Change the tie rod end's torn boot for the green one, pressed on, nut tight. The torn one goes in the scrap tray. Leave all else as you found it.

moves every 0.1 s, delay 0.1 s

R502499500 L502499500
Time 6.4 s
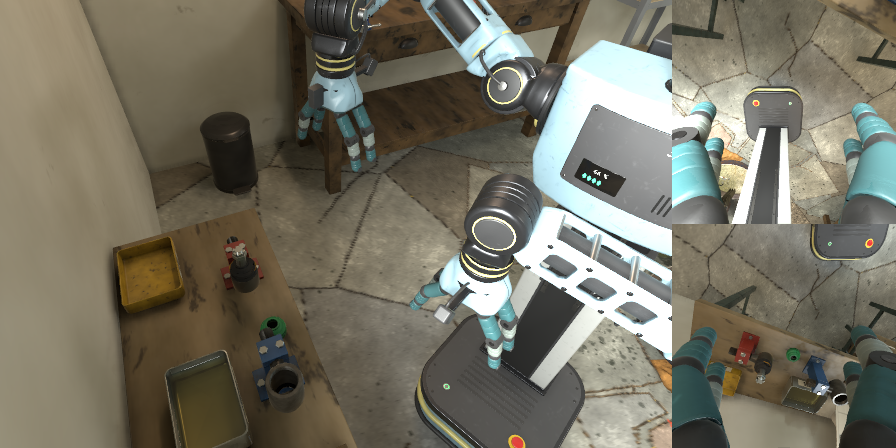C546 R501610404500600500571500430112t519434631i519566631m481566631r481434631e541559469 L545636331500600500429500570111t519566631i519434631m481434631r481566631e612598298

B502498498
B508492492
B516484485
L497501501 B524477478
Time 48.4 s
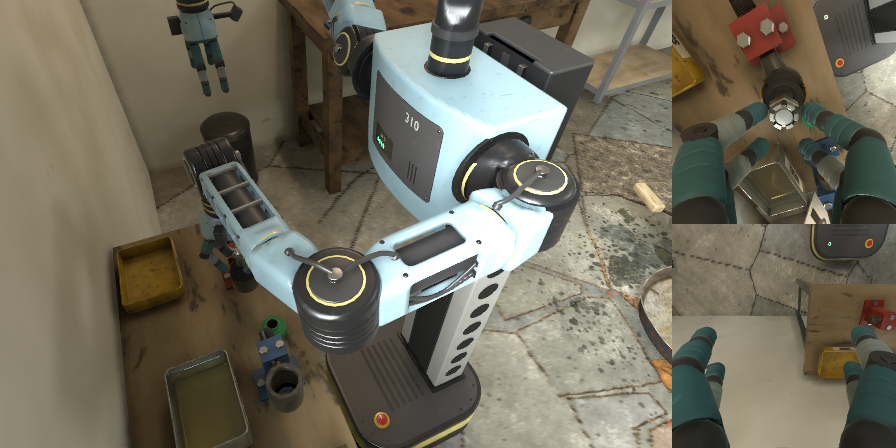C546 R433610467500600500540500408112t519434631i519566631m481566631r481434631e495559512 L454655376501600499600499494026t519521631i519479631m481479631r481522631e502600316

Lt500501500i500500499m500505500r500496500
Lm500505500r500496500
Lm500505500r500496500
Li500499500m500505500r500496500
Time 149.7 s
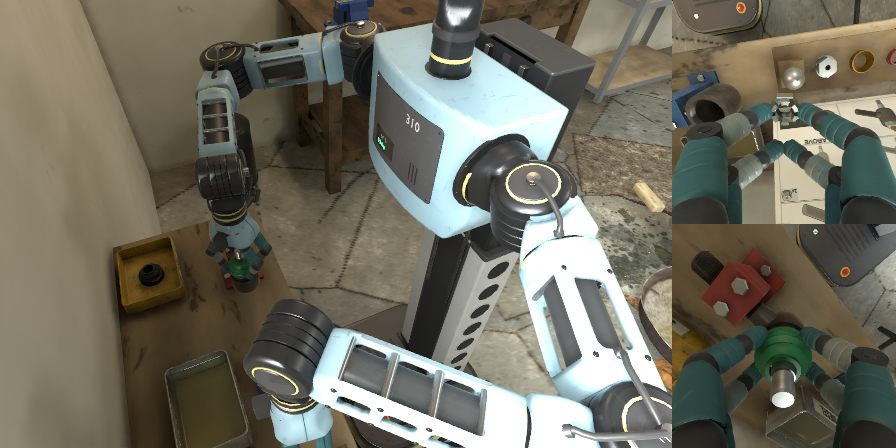C546 R455664381500600501593500464026t520479630i519521630m481525631r481474631e447604457 L490645298500600500525500403019t519518631i519483631m481493627r481507628e563600279

Ri505470486m505465483r505535483 Li503514495
Ri505470486m505465483r505535483 Li503514495
Ri505470486m505465483r505535483 Li503514495
R501501501i505470486m505465483r505535483 Li503514495
R501502501i505470486m505465483r505535483 Li503514495
R501503501i505470486m505465483r505535483 Li503514495
R500503501i505470486m505465483r505535483 Li503514495
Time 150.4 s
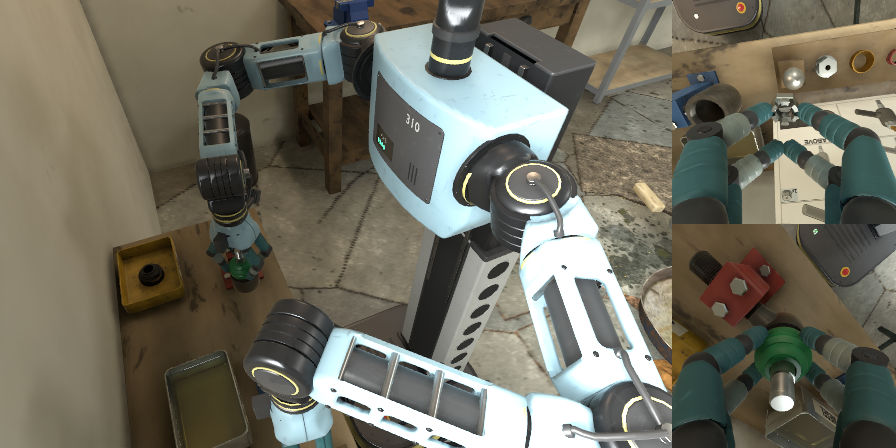C546 R455665381500600501593500464026t520479630i519521630m481525631r481474631e447604457 L490645298500600500525500403019t519518631i519483631m481493627r481507628e563600279

R500503501i505470486m505465483r505535483 Li503514495
R500503501i505470486m505465483r505535483 Li503514495
R500503501i505470486m505465483r505535483 Li503514495
R501503501i506470486m505465483r505535483 Li503514495
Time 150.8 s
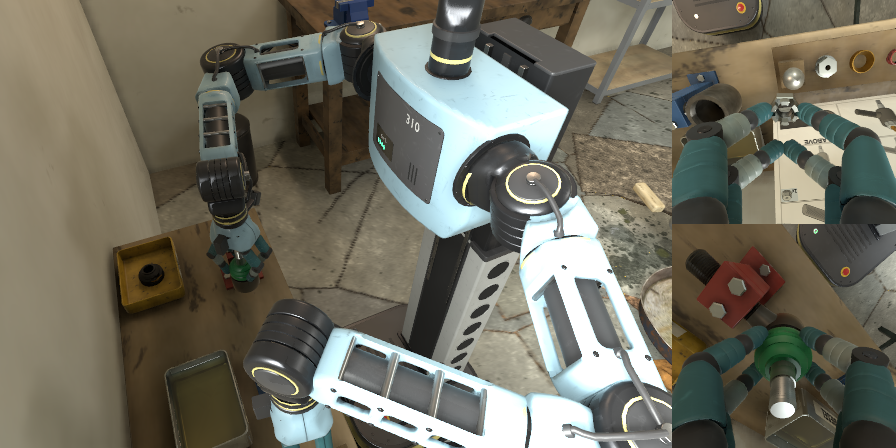C546 R455666381500600501593500464026t520479630i519521630m481525631r481474631e447605457 L490645298500600500525500403019t519518631i519483631m481493627r481507628e563600279

R501504501i506470486m505465483r505535483 Li503514495
R501504501i506470486m505465483r506535483 Li503514495
R501504501i506470486m506465483r506535483 Li503514495
R501504502i506470486m506465483r506535483 Li503514495
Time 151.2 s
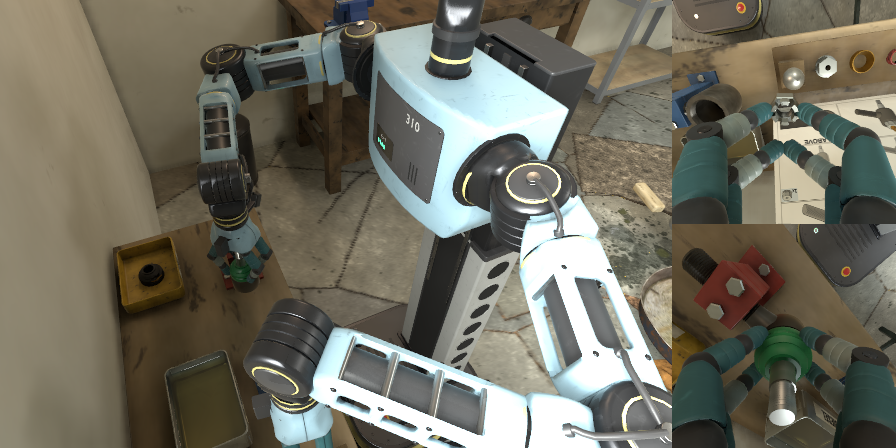C546 R455667381500600500593500464026t520479630i519521630m481525631r481474631e447605457 L490645298500600500525500403019t519518631i519483631m481493627r481507628e563600279

R501505502i506470486m506465483r506535483 Li503514495
R501505501i506470486m506465483r506535483 Li503514495
R501506501i506470486m506465483r506535483 Li503514495
Ri506470485m506465482r506536482 Li503514495
Rt497518493i506470485m506465482r506536482 Li503514495
Ri506470485m506464482r506536482 Li503514495
Rt497519493i506469485m506464482r506537482 Li503514495
Rt498520492i506467483m506462480r506539480 Li503514495
Rt498521492i506467482m506461479r506540479 Li503514495
Ri506467482m506461479r506539479 Li503514495
Ri506467482m506461479r506540479 Li503514495
Ri506467482m506461479r506540479 Li503514495
Ri506467482m506461479r506540479 Li503514495
R501504501i506467482m506461479r506540479 Li503514495
R501503501i506467482m506461479r506540479 Li503514495
R501502501i506467482m506461479r506540479 Li503514495
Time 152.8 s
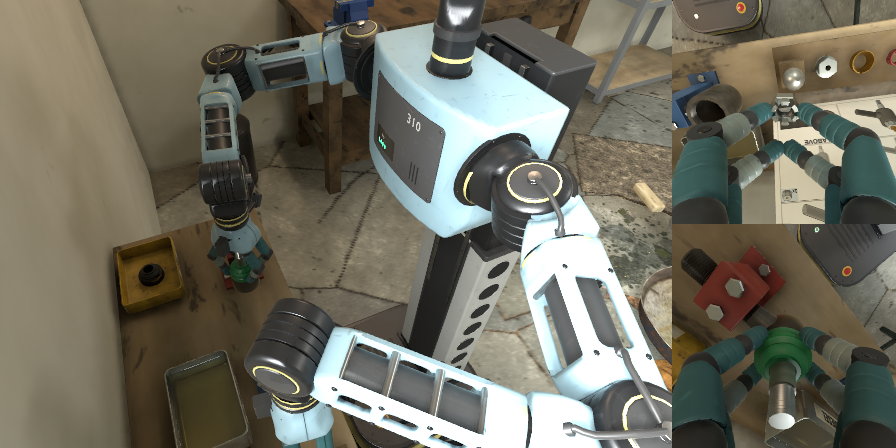C546 R455667381500600500593500464025t520479630i519521630m481525630r481474631e447605457 L490645298500600500525500403019t519518631i519483631m481493627r481507628e563600279

R501501501i506467482m506461479r506539479 Li503514495
R501500501i506467483m506461479r506539479 Li503514495
R501499501i506467483m506461479r506539479 Li503514495
R501498501i506467483m506461479r506539479 Li503514495
Ri506467483m506461479r506539479 Li503514495
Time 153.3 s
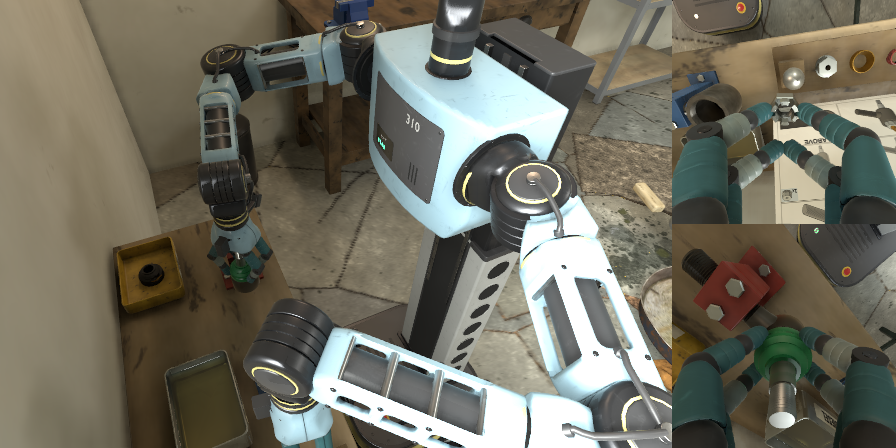C546 R455667381500600501593500464025t520479630i519521630m481525630r481474631e447605457 L490645298500600500525500403019t519518631i519483631m481493627r481507628e563600279

Ri506467483m506461479r506539479 Li503514495
R501497502i507467483m506461480r506539479 Li503514495
Ri507467483m506462480r506539479 Li503514495
Ri507467483m506462480r506539480 Li503514495
Rt497520492i507467483m506462480r506539480 Li503514495
Ri507467483m506462480r507539480 Li503514495
Ri507467483m507462480r507539480 Li503514495
Ri507467483m507461480r507539479 Li504514495
Ri507467482m507461479r507539479 Li504514495
Rt498518493i505470486m505465483r505535483 Li504514495
R501498501t499507498i503487496m503485496r503516496 Li504514495
Rt500499500i500501500m500501500r500499500 Li504514495
R501499502t500497500i500503500m500503500r500497500 Li504514495
Rt500496500i500504500m500504500r500496500 Li504514495
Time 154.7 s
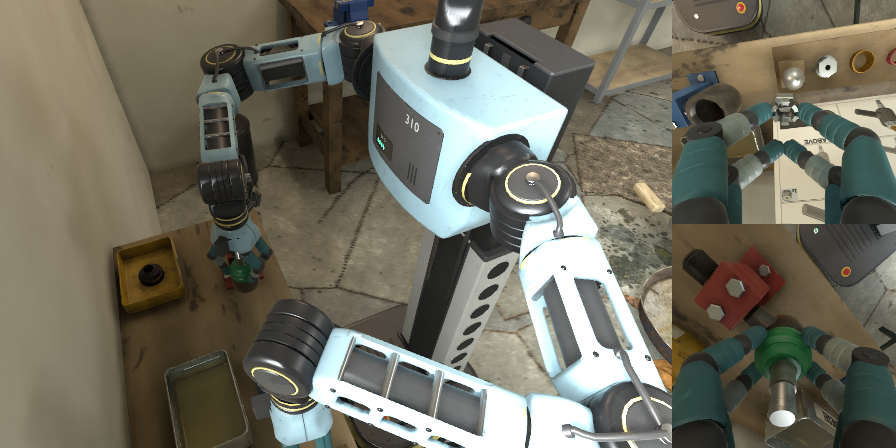C546 R455667381500600500593500464029t520478630i519523631m481526631r481473631e447605457 L490645298500600500525500403019t519518631i519483631m481493627r481507628e564600279

Rt499486500i500513500m500511500r500489500 Li504514495
Rt499485500m500512500r500488500 Li504514495
R500500501t499490500m500506500r500491500 Li504514495
Rt500497500r500499500 Li504514495
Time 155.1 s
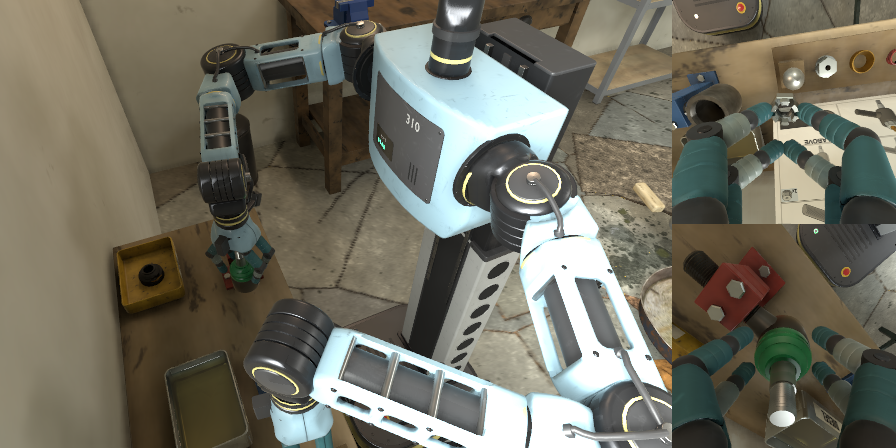C546 R455667381500600500593500464055t519463630i519534631m481537631r481461631e447605457 L490645298500600500525500403019t519518631i519483631m481493627r481507628e563600279

Rr500503500 Li504514495
Rt500501501 Li504514495
Li504514495
Li504514495
Li504514495
Li504514495
Li504514495
Li504514495
Li504514495
R501499501 Li504514495
R501495501 Lt499491497i504514495
R501490501 Li504514495
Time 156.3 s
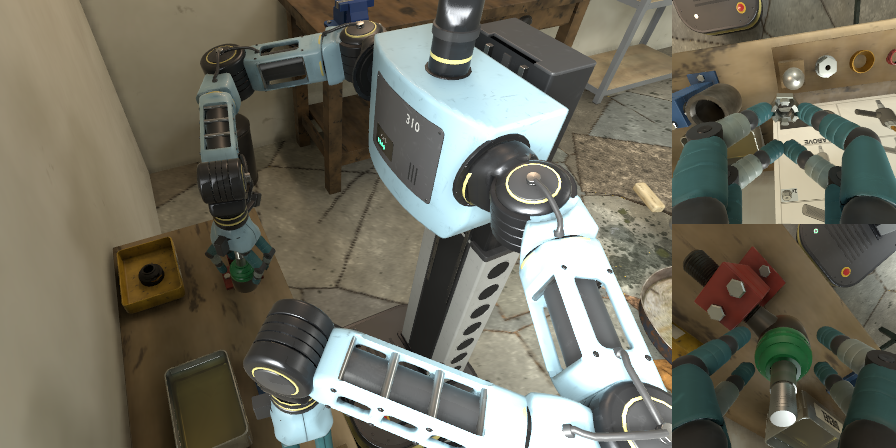C546 R455667381500600501593500464056t519464631i519536631m481537631r481464631e447605457 L490645298500600500525500403019t519518631i519483631m481493627r481507628e563600279

R500483501 Li504514495
R499477501 Lt500491497i504514495
R499469500 Li504514495
R500464501 Li504514495
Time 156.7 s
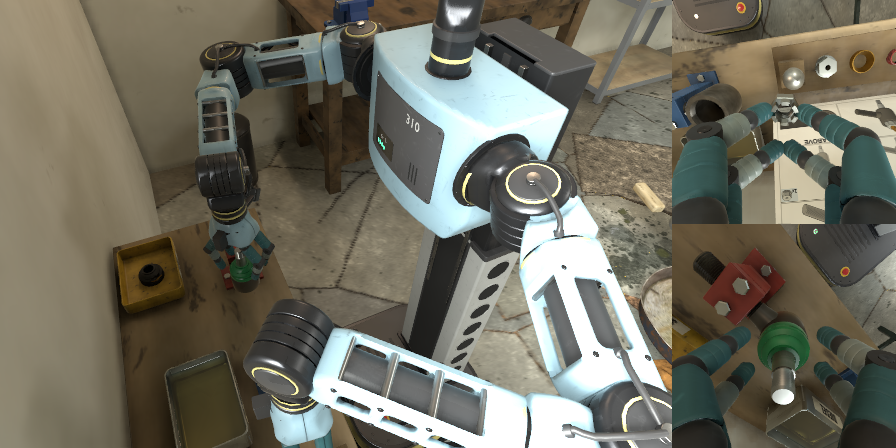C546 R455661381500600500593500464056t519464631i519536631m481537631r481464631e447602457 L490645298500600500525500403019t518518631i519483631m481493627r481507628e563600279

R502460502 Li503514495
R504459507 Li503514495
R506464514 Li503514495
R507471522e500484519 Li503514495
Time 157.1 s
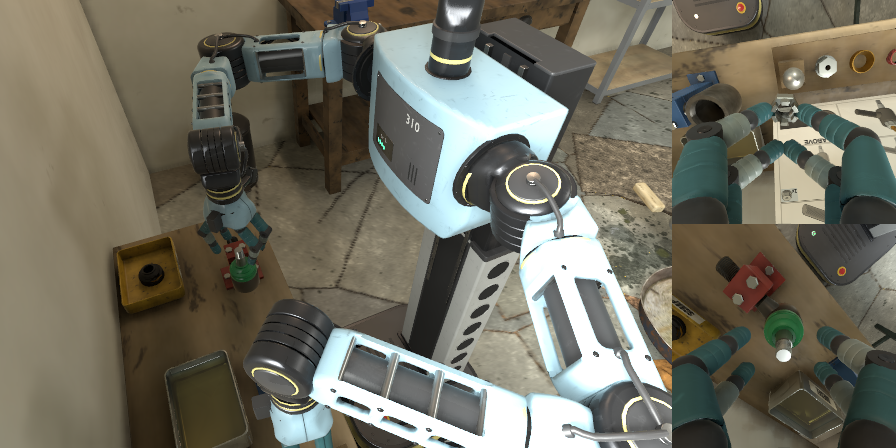C546 R456649382500600500593500464056t519464631i519536631m481537631r481464631e446597459 L490645298500600500525500403019t518518631i519483631m481493627r481507628e563600279

R508479528500499500500e501487524 Li503514495
R507484531e503492528 Li503514495
R507488534500497500500 Li503514495
R506490537500496499500 Li503514495
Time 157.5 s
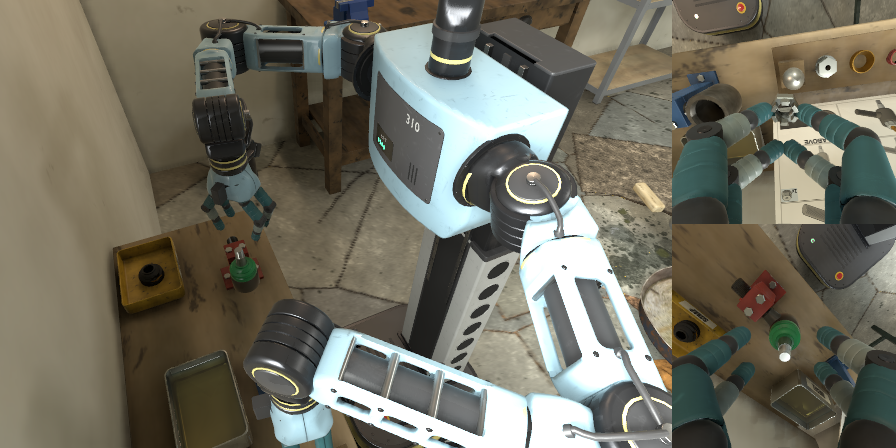C546 R458642389500600500594500465056t519464631i519536631m481537631r481464631e447594465 L490645298500600500525500403019t518518631i519483631m481493627r481507628e563600279

R505491540501495499500 Li503514495
R505492542501494500500 Li503514495
R504493544501493500500 Li503514495
R504494547501492500500 Li503514495
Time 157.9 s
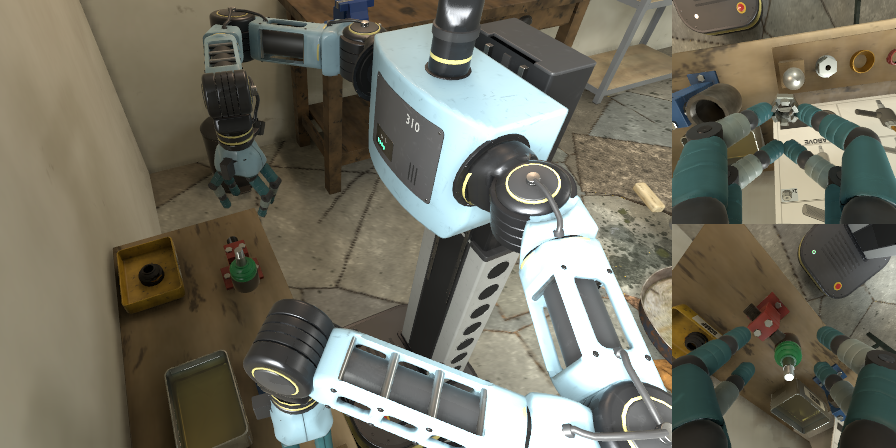C546 R459639401500600499595500470056t519464631i519536631m481537631r481464631e450593477 L490645298500600500525500403019t518518631i519483631m481493627r481507628e563600279

R503495550501492499500 Li503514495
R502496553501491499500 Li503514495
R501498550501491500500 Li502514495
R501500546501491500500 Li502514495
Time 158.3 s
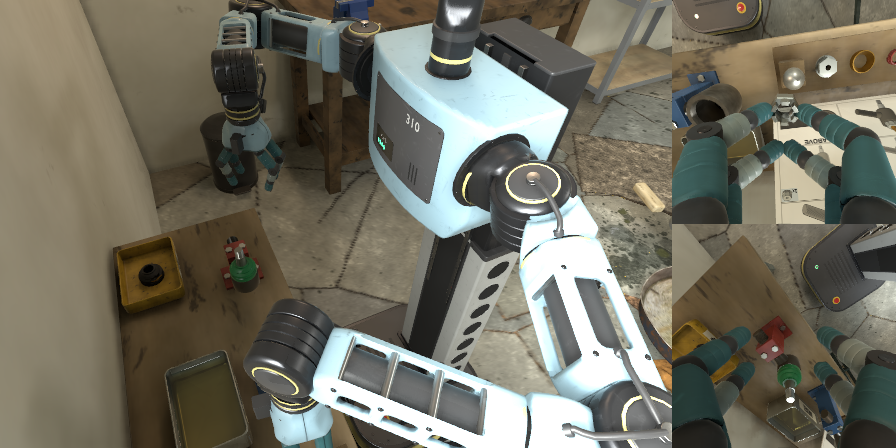C546 R460637418500600499598500480056t519464631i519536631m481537631r481464631e460593497 L490645298500600500525500403019t518518631i519483631m481493627r481507628e563600279

R501501538501492500500 Li502514495
R501501530501494500500 Li502514495
R501500519 Li502514495
Li502514495
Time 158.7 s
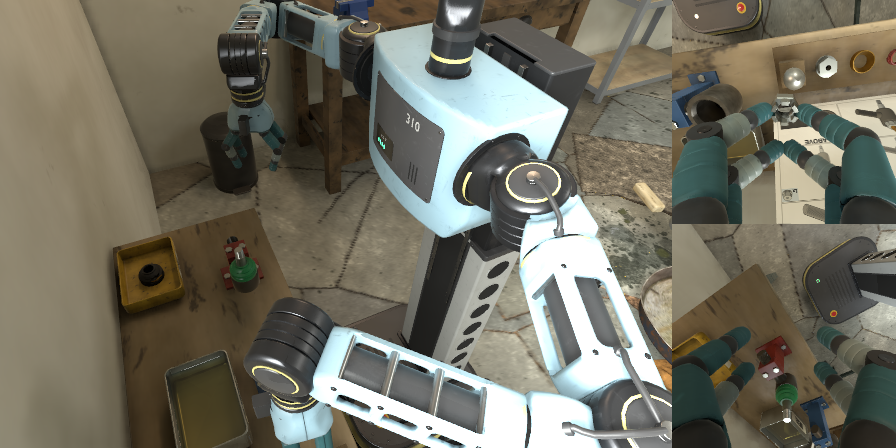C546 R460637430500600500599500488056t519464631i519536631m481537631r481464631e468593506 L490645298500600500525500403019t518518631i519483631m481493627r481507628e563600279

R501500504500499499500 Li502514495
R501500502 Li502514495
Li502514495
Li502514495
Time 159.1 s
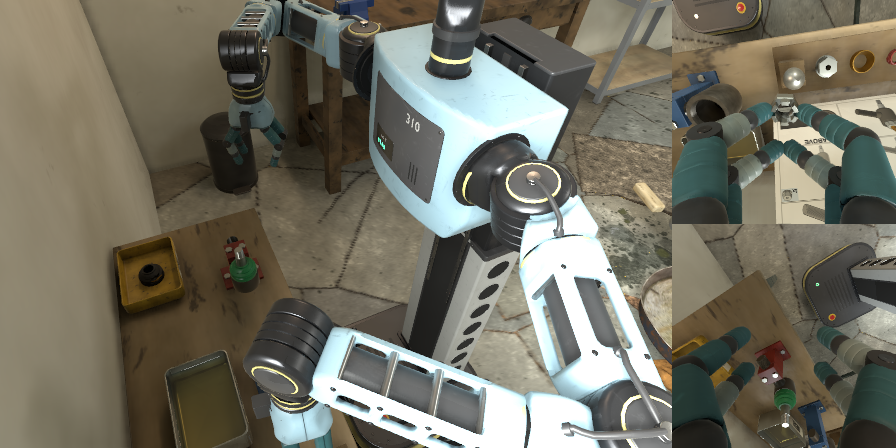C546 R460637432500600500599500489056t519464631i519536631m481537631r481464631e469593507 L490645298500600500525500403019t518518631i519483631m481493627r481507628e563600279

Li502514495
L500499502i502514495
L499499505i502514495
L496499511i502514495
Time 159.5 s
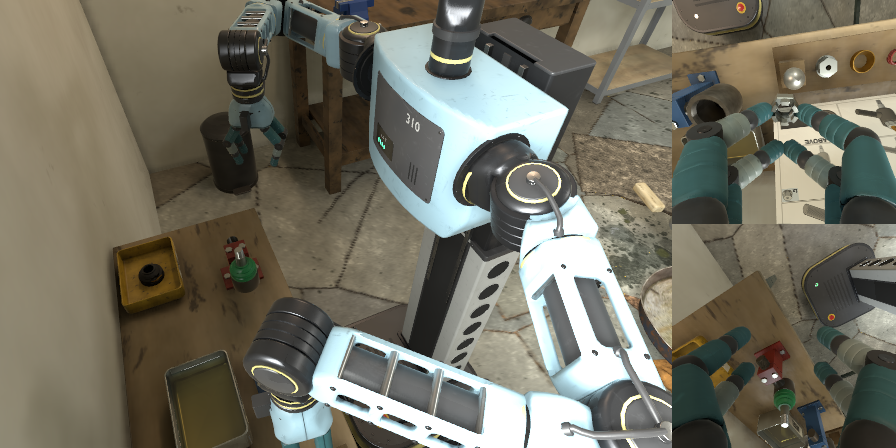C546 R460637432501600500599499489056t519464631i519536631m481537631r481464631e470593507 L490645298500600500525500403019t518518631i519483631m481493627r481507628e563600279

L493498518i501514495
L490498524i501514495
L487498531i501514495
L484498537e470504503
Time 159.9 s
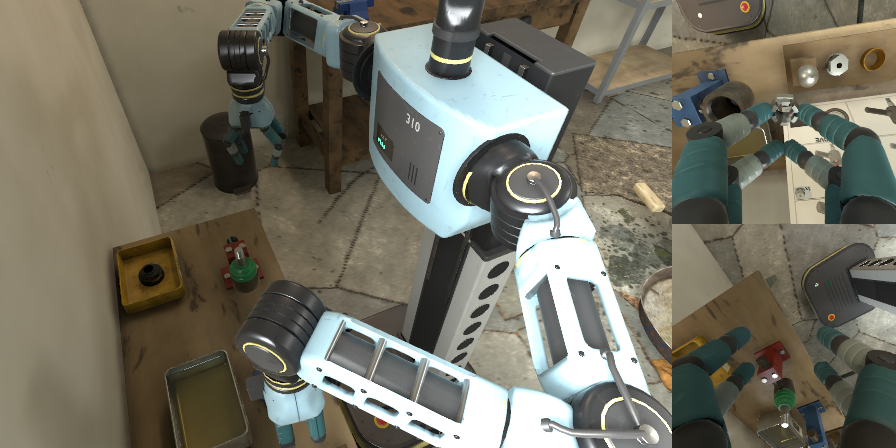C546 R460637432501600500599499489056t519464631i519536631m481537631r481464631e470593507 L487645304500600500525500403019t518518631i519483631m481493627r481507628e559601279

L481498543e462504506
L479498548e457506509
L477498551e455506511
L477498552
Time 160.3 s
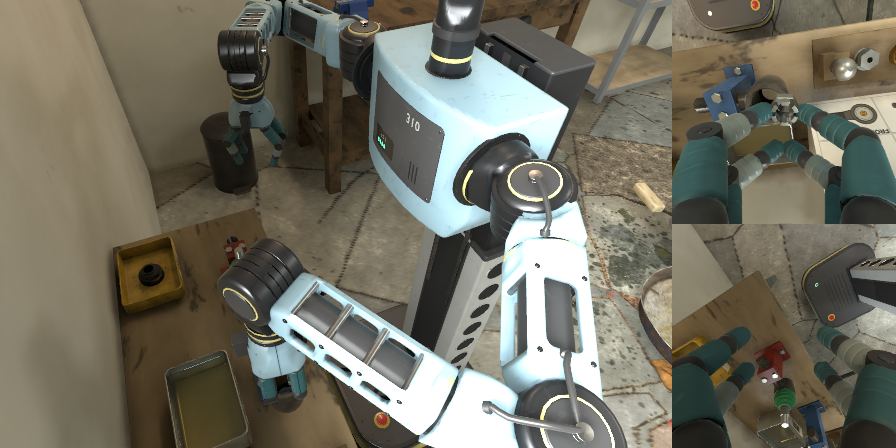C546 R460637432501600500599499489056t519464631i519536631m481537631r481464631e470593507 L481644317500600500525500403019t518518631i519483631m481493627r481507628e548603281

L477498552
L476498551
L476499551
L477500550
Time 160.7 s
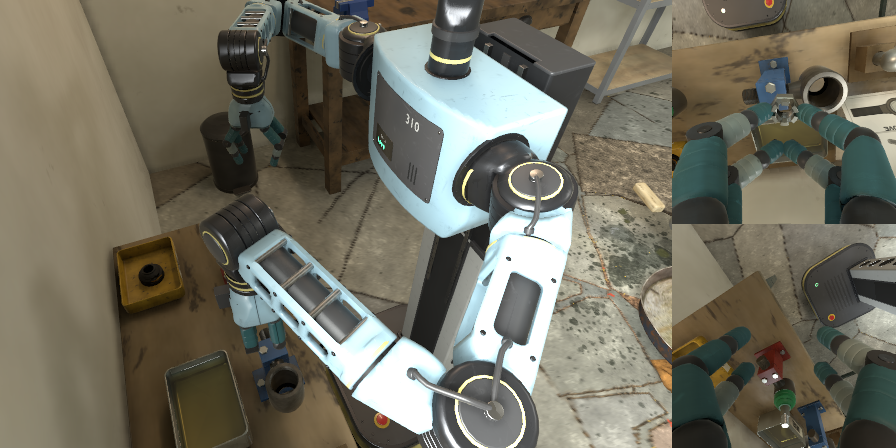C546 R460637432501600500599499489056t519464631i519536631m481537631r481464631e469593507 L473644334501600500525499403019t518518631i519483631m481493627r481507628e533604287

L477501550
L477501550
L476500550
L476500550
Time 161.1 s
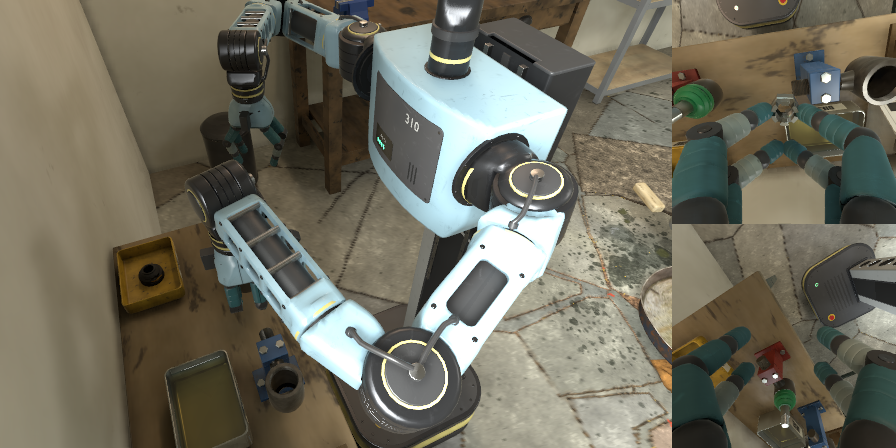C546 R460637432501600500599499489056t519464631i519536631m481537631r481464631e470593507 L465644351501600499525499403019t518518631i519483631m481493627r481507628e518605296

L476499550
L476500549
L477501546
L480503540
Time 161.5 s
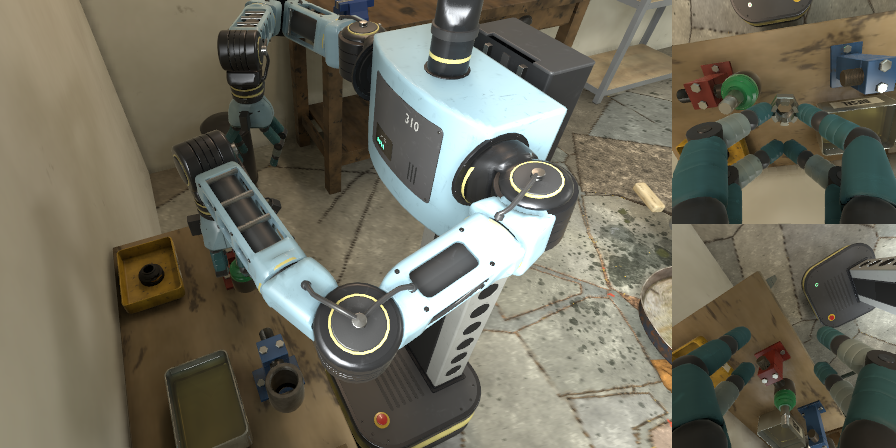C546 R460637432501600500599499489056t519464631i519536631m481537631r481464631e470593507 L456645367501600499525499403019t518518631i519483631m481493627r481507628e507604309

L484504532
L489506524
L493508517
L496508511
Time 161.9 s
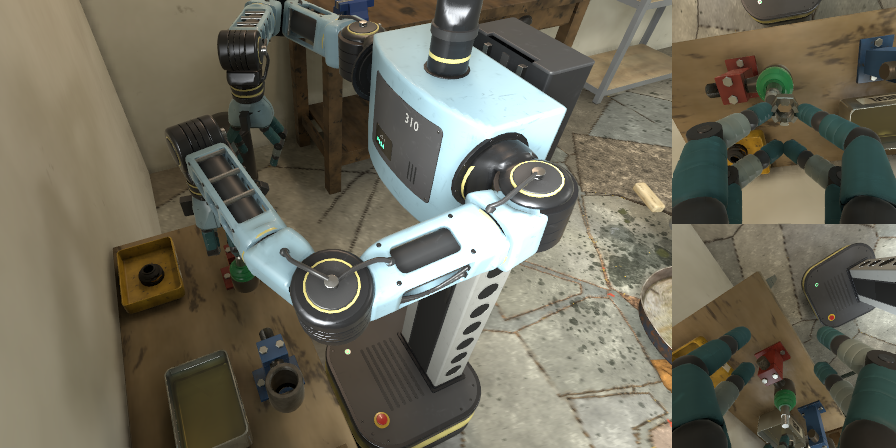C546 R460637432501600500599499489056t519464631i519536631m481537631r481464631e469593507 L451646378501600499525499403019t518518631i519483631m481493627r481507628e500604320

hold
hold
hold
hold
hold
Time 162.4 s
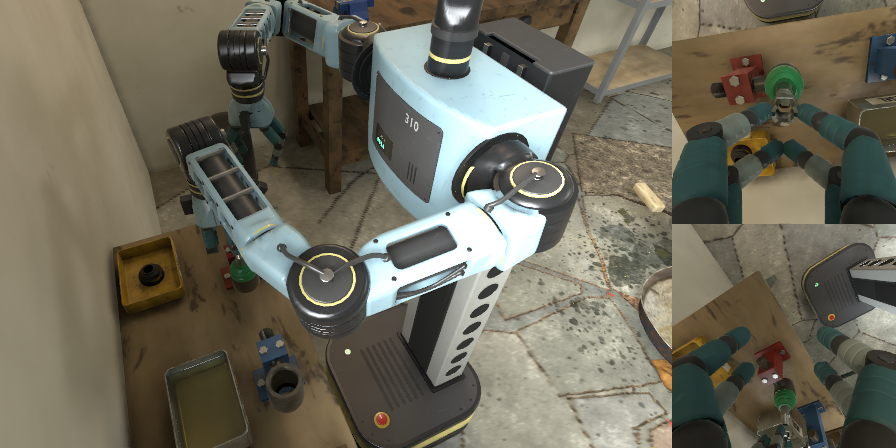C546 R460637432501600500599499489056t519464631i519536631m481537631r481464631e469593507 L450648380500600500525500403019t518518631i519483631m481493627r481507628e499605322

hold
L502500498
hold
hold
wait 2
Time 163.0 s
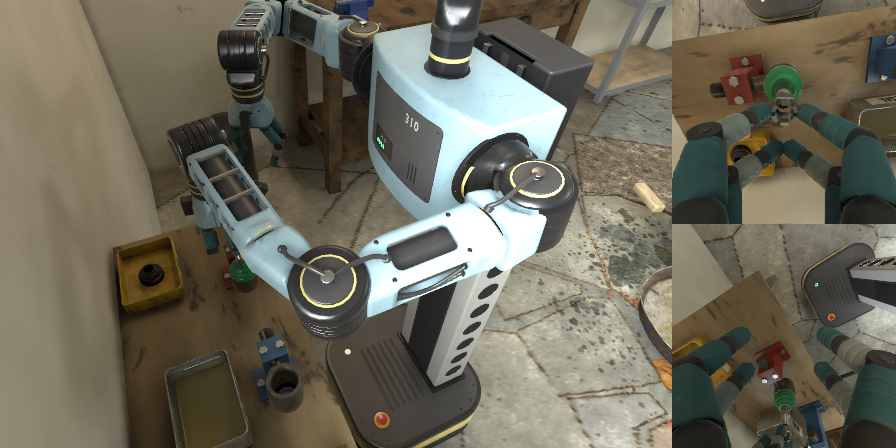C546 R460637432501600500599499489056t519464631i519536631m481537631r481464631e470593507 L450648379500600500525500403019t518518631i519483631m481493627r481507628e500605322

L502500501
L502501501
L502502501
L502502501
Lt501491497i499514495
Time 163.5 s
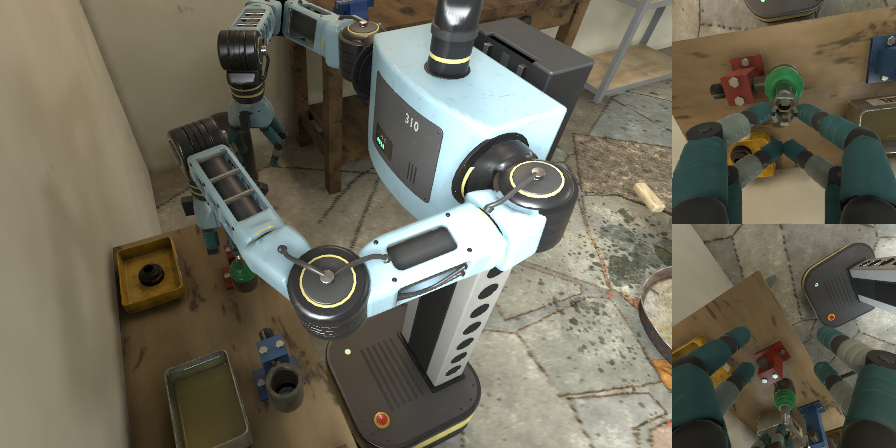C546 R460637432501600500599499489056t519464631i519536631m481537631r481464631e470593507 L450649380500600500525500403019t518518631i519483631m481493627r481507628e499605322

Li499514495
L502500500i499514495
Li499514495
Li499514495
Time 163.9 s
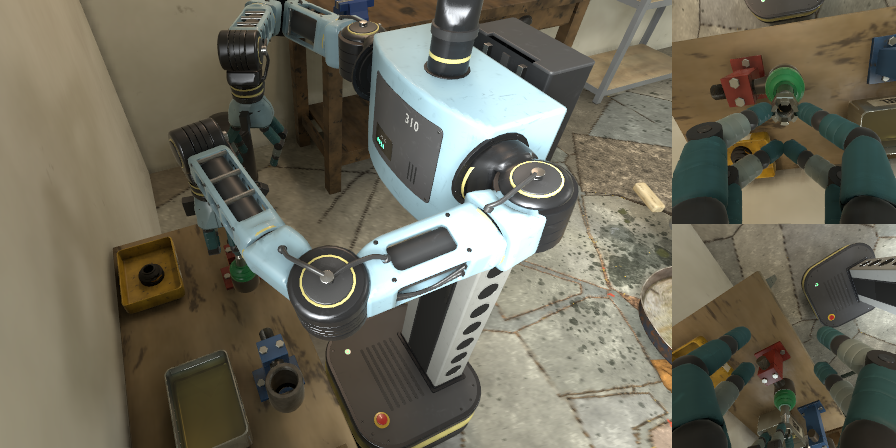C546 R460637432501600500599499489056t519464631i519536631m481537631r481464631e470593507 L450649380500600500525500403019t519518631i519483631m481493627r481507628e499605322

Li499514495
Li499514495
Li499514495
Li499514495
L501499499i499514495
Li499514495
Li499514495
L501500499
L501501499
L501502499
L502503500
L502503500
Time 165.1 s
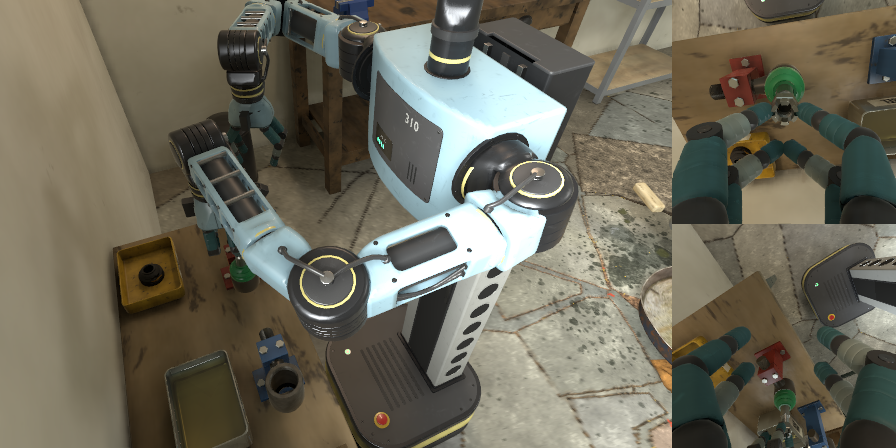C546 R460637432501600500599499489056t519464631i519536631m481537631r481464631e470593507 L450650380500600500525500403019t519518631i519483631m481493627r481507628e500605322

L502503500
hold
hold
L501500499
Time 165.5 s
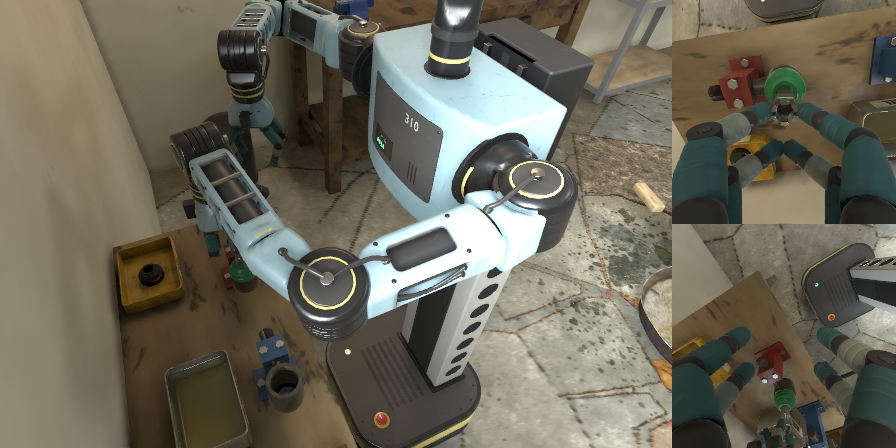C546 R460637432501600500599499489056t519464631i519536631m481537631r481464631e470593507 L450651380500600500525500403019t519518631i519483631m481493627r481507628e500606322

hold
hold
L502500500
L502501500
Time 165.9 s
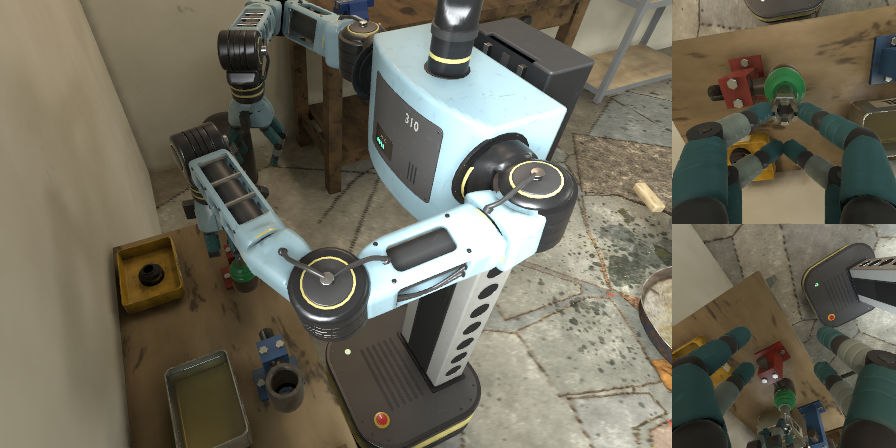C546 R460637432501600500599499489056t519464631i519536631m481537631r481464631e470593507 L450651380500600500525500403019t519518631i519483631m481493627r481507628e500606322

L502502500
hold
L501502500
L501502500
